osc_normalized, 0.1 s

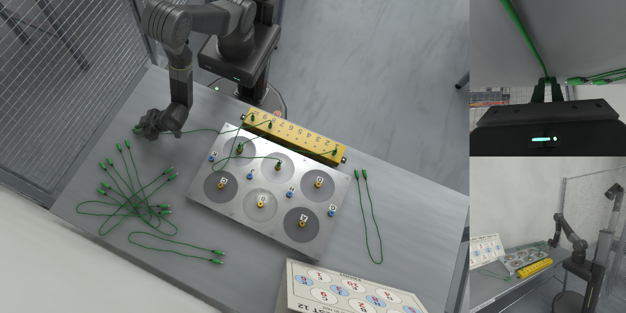R 544 -182 16, 23 -73 -65, 95 30 0, 12. Base. Camera 909 418 1195, -34 -17 -93, -44 90 0

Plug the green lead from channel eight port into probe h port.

[-0.001, 0.003, 0.010, 0.000, 0.000, 0.000, 0.99, 0.000, 0.000, 0.000]
